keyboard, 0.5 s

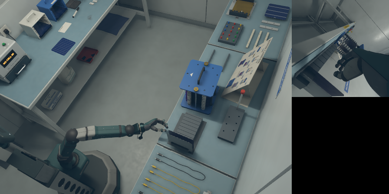R -108 1476 649, 89 0 -45, 45 0 89, 10, tips 15 34 124, 24 59 125, 6 59 125. Base. Camera 1564, -14 85 52, 99 16 0

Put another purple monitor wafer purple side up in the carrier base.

B -15 0 -0.1
